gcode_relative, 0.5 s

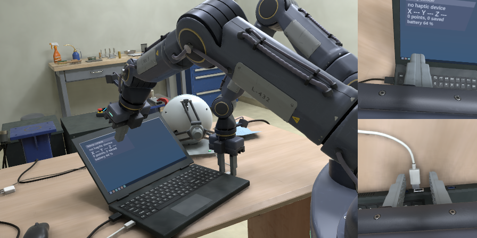R 435 -366 767, 0 0 -100, -90 43 0, 36. L 681 -131 961, 52 -24 -82, -42 -91 0, 0. Camera 184 670 1262, 35 -89 -27, -94 -34 -8

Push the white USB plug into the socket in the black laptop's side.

T1 G91 G1 X-1.9 Y-4.8 Z-3.7 A-0.1 B-0.2 C-0.7 S35.7
T2 G91 G1 X0.1 Y0.1 Z0.0
